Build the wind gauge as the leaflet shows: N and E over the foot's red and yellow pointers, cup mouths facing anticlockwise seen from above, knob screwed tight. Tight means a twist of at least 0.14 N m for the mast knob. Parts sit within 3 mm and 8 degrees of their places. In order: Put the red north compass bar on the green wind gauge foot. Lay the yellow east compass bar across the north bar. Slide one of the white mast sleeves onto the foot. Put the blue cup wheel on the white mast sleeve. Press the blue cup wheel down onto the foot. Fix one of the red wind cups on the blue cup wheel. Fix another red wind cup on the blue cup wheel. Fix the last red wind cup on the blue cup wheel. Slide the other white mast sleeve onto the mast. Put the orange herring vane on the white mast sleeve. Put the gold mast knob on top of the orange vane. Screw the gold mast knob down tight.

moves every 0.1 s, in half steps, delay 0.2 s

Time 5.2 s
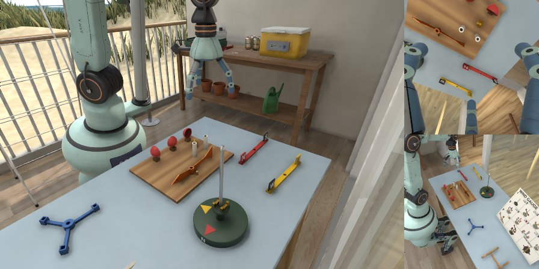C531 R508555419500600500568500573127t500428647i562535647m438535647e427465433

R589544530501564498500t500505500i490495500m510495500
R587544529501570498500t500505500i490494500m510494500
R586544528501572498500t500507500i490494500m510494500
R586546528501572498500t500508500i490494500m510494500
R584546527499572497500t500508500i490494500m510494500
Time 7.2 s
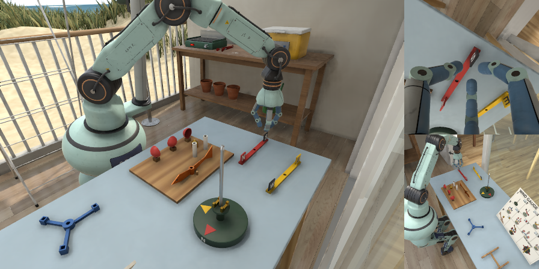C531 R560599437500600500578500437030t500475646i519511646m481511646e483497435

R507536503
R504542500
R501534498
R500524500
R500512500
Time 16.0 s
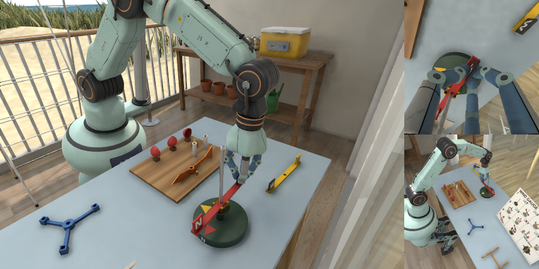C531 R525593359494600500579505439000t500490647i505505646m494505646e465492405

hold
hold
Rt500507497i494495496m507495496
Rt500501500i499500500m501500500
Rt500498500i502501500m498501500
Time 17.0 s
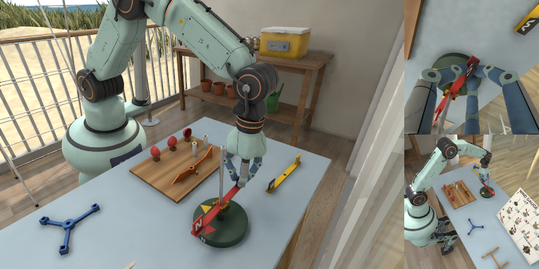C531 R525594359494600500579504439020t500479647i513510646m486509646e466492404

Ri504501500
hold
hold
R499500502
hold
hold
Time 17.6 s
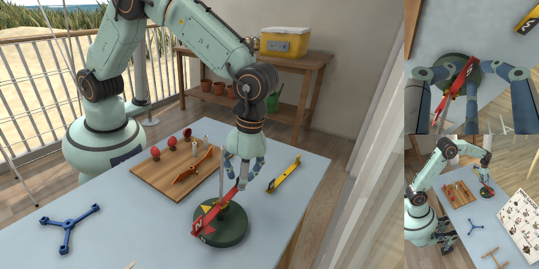C531 R525594359494600500579504439033t500475647i521512646m479513646e466492405

R500492500
R500482500
R502474501
R505470504
R518474513
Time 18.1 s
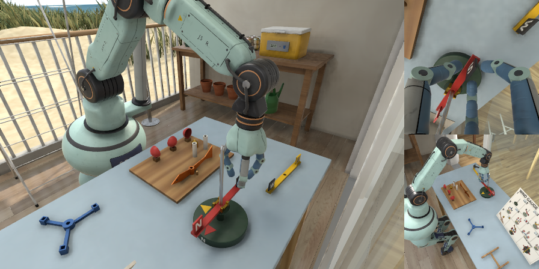C531 R525591359494600500579504439033t500475647i521512646m479513646e465491405

R539480527500502500500
R561486547
R581492563501504498500
R593494571501506496500
R596496575500508496500
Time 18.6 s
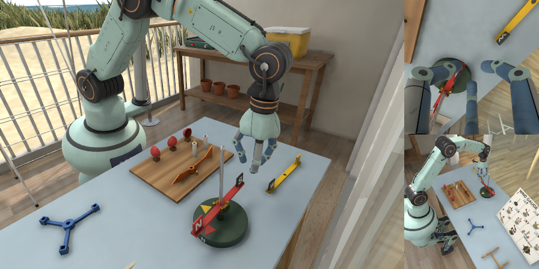C531 R538586369494600500578504438033t500475647i521512646m479513646e470493409

R598500575500508496500
R600504576500506496500
R598512574501506496500
R593520571502508494500
R581532563500506494500
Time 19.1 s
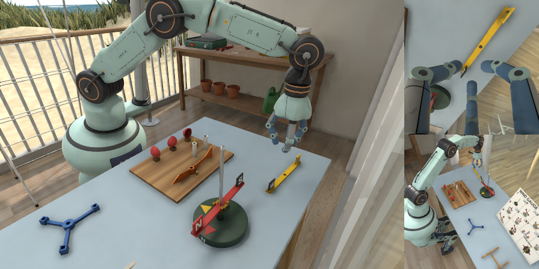C531 R565586390497600500574502433033t500475647i521512646m479513646e485507416

R565542548500504496500
R543546529
R518544513
R503530503
hold
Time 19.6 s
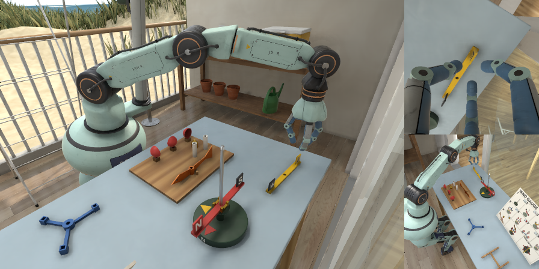C531 R580597401499600500571500430033t500475647i521512646m479513646e496525421

hold
R501500498
hold
hold
R501514498
R502528494
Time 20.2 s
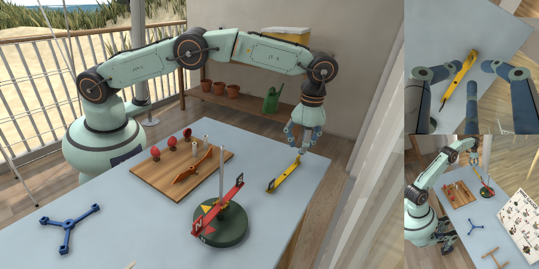C531 R580598401500600500571500430033t500475647i521512646m479513646e496525421

R502538494500502500500
R501542496
R500536500
R500526500
R500512500
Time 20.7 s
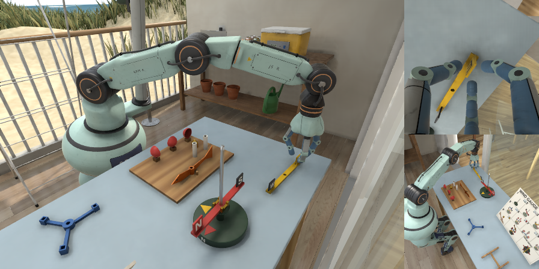C531 R580608400500600500571500429033t500475647i521512646m479513646e497529420

hold
hold
Rt500506499i497498500m503497500
hold
Rt500505500i496498500m504498500
Rt500504500i496498500m504498500
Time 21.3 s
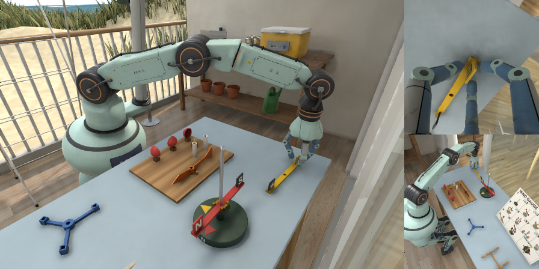C531 R580609400500600500571500429027t500480646i519511646m481511646e497530420

Rt500504500i496498500m504498500
Rt500504500i496498500m504498500
Rt500504500i496498500m504498500
Rt500504500i496498500m504498500
Rt500504500i496497500m504497500
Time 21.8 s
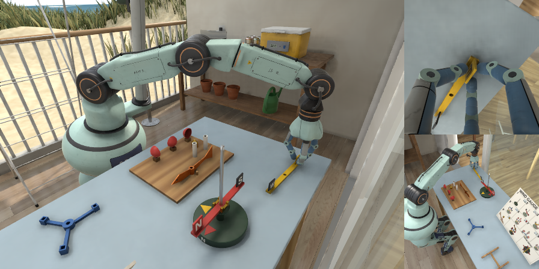C531 R580609400500600500571500429015t500486646i514508646m487508647e497530420

Rt500504500i496497500m504497500
Rt500499500i496497500m504497500
Rt500499500i495497500m500500499
Ri497498499m499500499
Rt500514493i487492491m514491491
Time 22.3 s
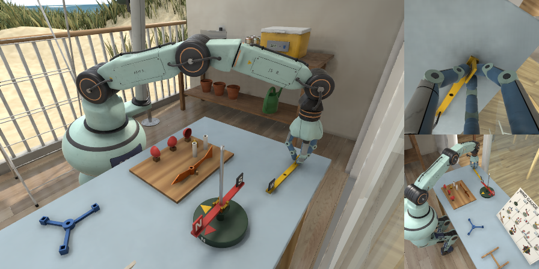C531 R580609400500600500571500429007t500487647i509505647m491506647e497530420

Rt500525485i475485479m528484479
Rt500531478i469480468m534480468
Rt500529479i469481468
Rt500528480
hold
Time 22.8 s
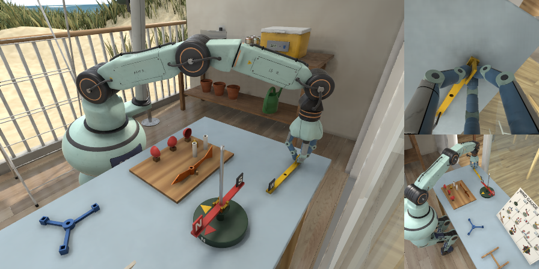C531 R580609400500600500571500429000t500491645i505505645m495505644e497530420

hold
R500488500
R498474499
R496456499500498500500
R493440497500492500500
R482420496500478500500
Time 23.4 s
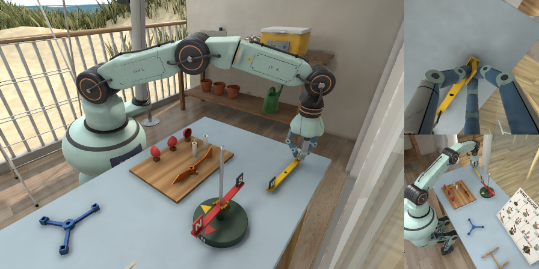C531 R580604400500600500571500430000t500491645i505505645m495505644e496527420

R469408491499464502500
R459408484499450502500
R451418482500440500500
R441424480502436501500
R432428476499436502500
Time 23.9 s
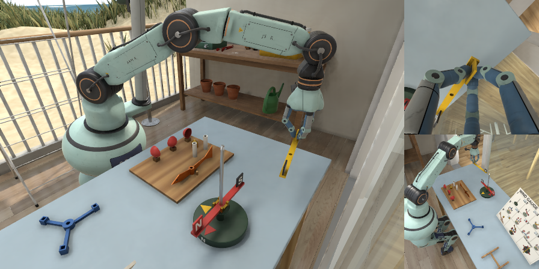C531 R571581397501600500592499462000t500491645i505505645m495505644e487508420

R428432475499434502500
R427436472499434502500
R425438472499434502500
R424438474499436502500
R424438475501436503500
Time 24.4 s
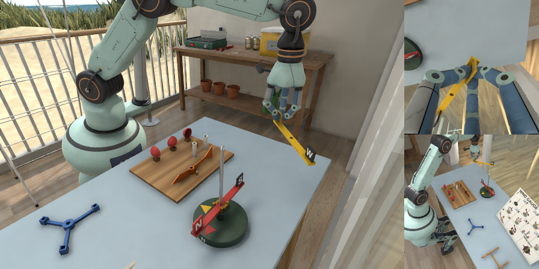C531 R551562390501600500597499524000t500491645i505505645m495505644e469488419

R421440477501436503500
R422442475499442502500
R424444475499450502500
R433452479499466502500
R449464483499482502500
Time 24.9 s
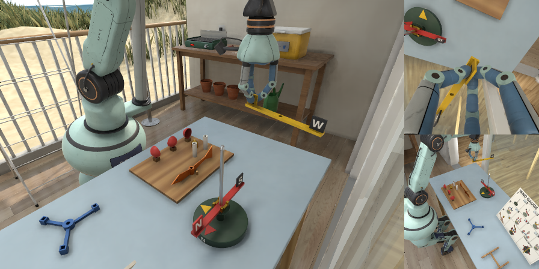C531 R529546383500600500569500572000t500491645i505505645m495505644e451475421

R466480487499492502500
R479494492500498500500
R491500496
hold
R500500500
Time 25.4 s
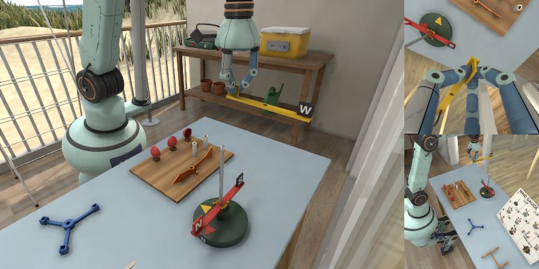C531 R521541380500600500563500578000t500491645i505505645m495505644e445472423

hold
hold
B499496500
B498490500
B497483501
B497478501
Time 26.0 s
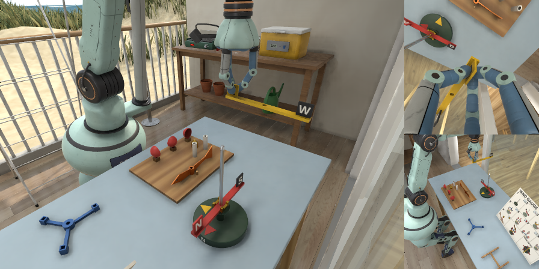C531 R520541380500600500563500578000t500491645i505505645m495505644e443472421

B497473501
B496469501
B495467501
B495467501
B495467501
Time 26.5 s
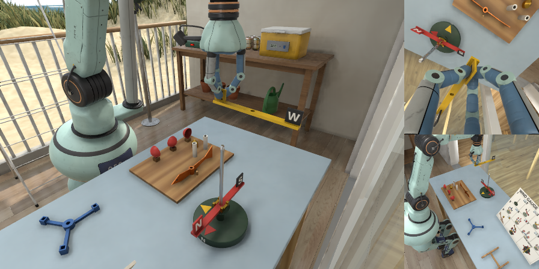C531 R510541370500600500563500578000t500491645i505505645m495505644e432472411

B496469501
B496473501
B497478501
B498483501
B499490501
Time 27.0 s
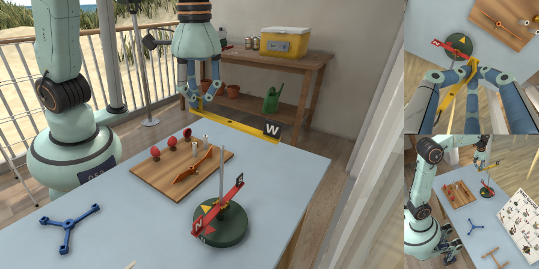C531 R497541359500600500562500578000t500491645i505505645m495505644e421472400

hold
hold
hold
hold
hold
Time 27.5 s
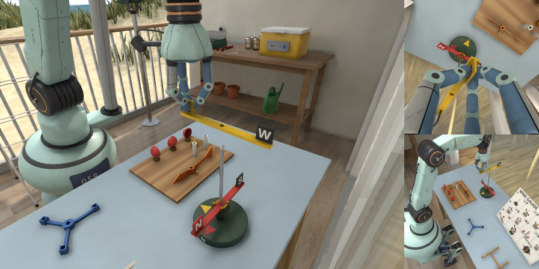C531 R495541357500600500562500578000t500491645i505505645m495505644e419472399

hold
R500502500
R501512498
R503522497
R503528499
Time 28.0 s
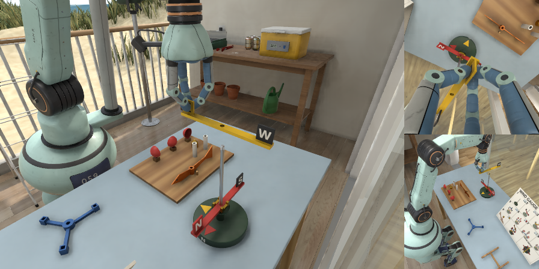C531 R495542357500600500562500578000t500491645i505505645m495505644e419472398

R500528500
R497518501
hold
hold
hold
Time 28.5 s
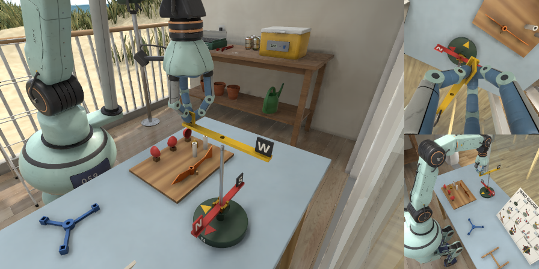C531 R495547357500600500562500578000t500491645i505505645m495505644e420472398

R505506504491500507500
R505512508485500511500
R505516508488500508500
R501516503
R500514500
R501512503
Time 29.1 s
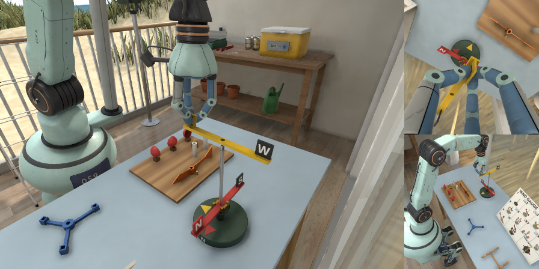C531 R496550358494600492562510578000t500491645i505505645m495505644e422473399

R501514503
R502516501
R501512498
hold
hold
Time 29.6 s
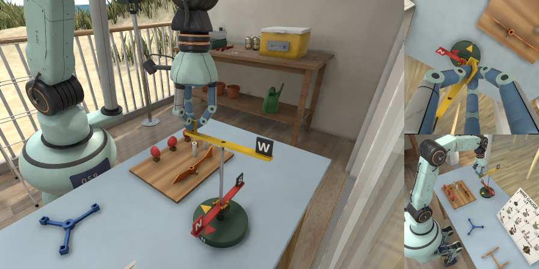C531 R496554358494600492562510578000t500491645i505505645m495505644e422473399

R502478501
R502458501
R500470500
R500490500i469481469
hold
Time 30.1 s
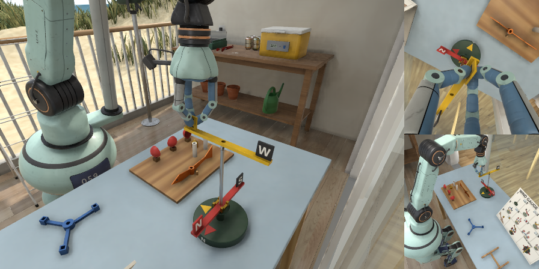C531 R496549358495600492562510578000t500491645i505505645m495505644e422473399

hold
R499504497
R497510497
R497512497
R499512497
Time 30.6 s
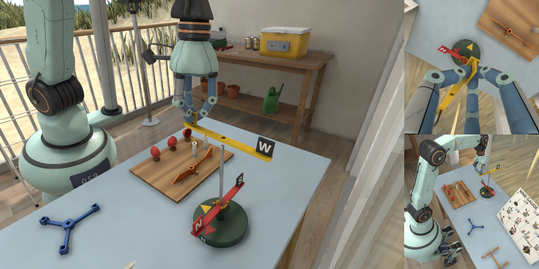C531 R496549358494600492562510578000t500491645i505505645m495505644e422473399

R500512500
R500510500
hold
hold
hold
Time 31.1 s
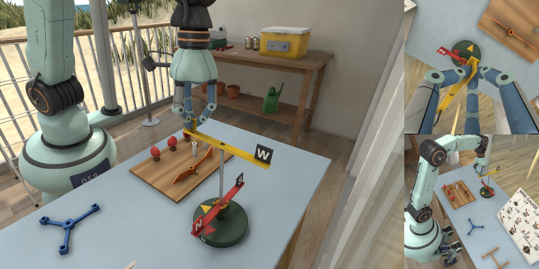C531 R496552357494600492562510578000t500491645i505505645m495505644e422473399

R502500501
R501502503
R501510503
R499516502
R500512500
hold
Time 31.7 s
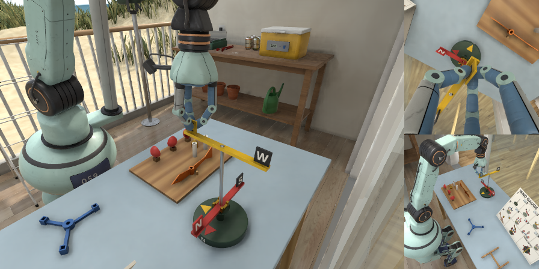C531 R496554358494600492562510578000t500491645i505505645m495505644e422473399

hold
hold
R498518499t500523485i474483477m526483477
R496536499501500498500t500520488i478485482m522485482
R496548499503500497500t500518490i481487485m520487485
R498554499503498497500t500516491i483488487m517488487
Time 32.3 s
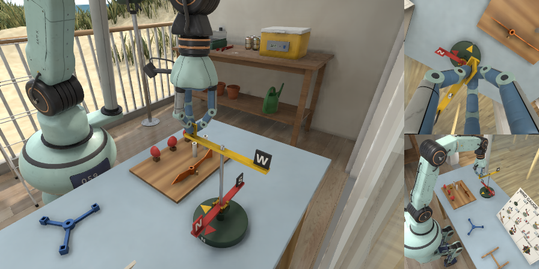C531 R496557358494600492562509578000t500491645i505505645m495505644e423474398

R498558499503498497500t500515492i484489488m516489489
R496558499505498498500t500514492i486490489m515490489
R496558499505500498500t500513493i486491490m514490490
R498560499504500495500i487491491m514491491
R498560499504498495500m513491491
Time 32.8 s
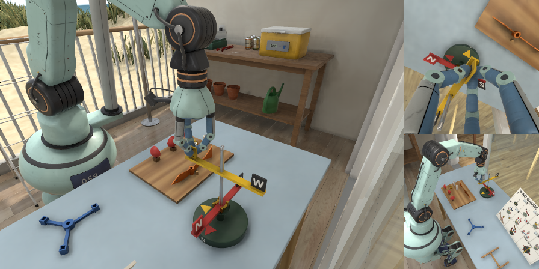C531 R495572357497600496561505579000t500490646i505505645m495505645e426476395

R496554499503498497500t500512493i488491491
R498546499
R500532500t500512494m512491492
R500516500i488492492
hold
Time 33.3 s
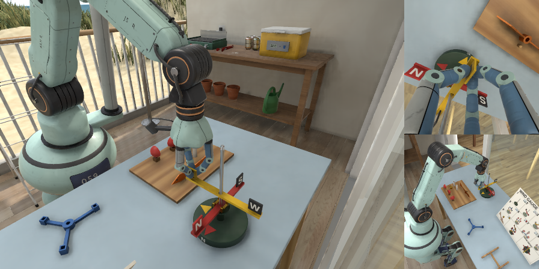C531 R495587357500600499561501579000t500490646i505505645m494505645e430479392

Rm512492492
hold
R500502500
R502506501499502504500
R504512501495502507500
R504514501
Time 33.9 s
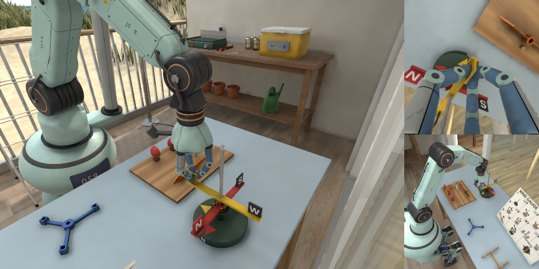C531 R495589357499600499561502579001t500490646i506505645m494505645e431480392

R502512501
R499512502499500497500
R499512502
hold
R500502500
